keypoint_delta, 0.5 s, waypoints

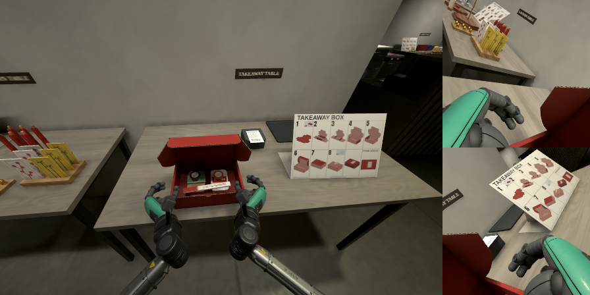R 82 447 355, -34 33 88, 93 0 36, 32, tips 15 23 124, 24 71 126, 7 71 125, -10 40 66, -22 39 59. L -177 447 329, 15 33 93, 99 0 -16, 33, tips 15 -23 124, 24 -71 125, 6 -71 125, -10 -40 66, -22 -39 60. Base. Head -5 35. Camera 1365, 0 63 78, 100 -1 0

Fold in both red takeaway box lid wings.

R543453588487523479492523490t500499500i500502500m500502500r500500500l500500499 L440451579520525480513525491t500501501i500498500m500499500r500500499l500500500 B500500500
